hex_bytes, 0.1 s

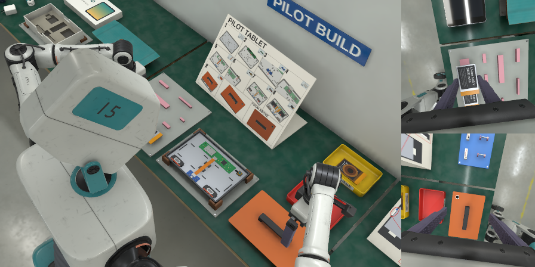R 311 1147 540, 0 100 0, -73 0 -69, 128. L -214 1237 1040, 0 100 1, 72 -1 70, 57. Base. Camera 1313, 2 80 60, 100 -3 0

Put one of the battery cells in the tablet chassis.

80080080080080080000075A826803804806914A1A800800800
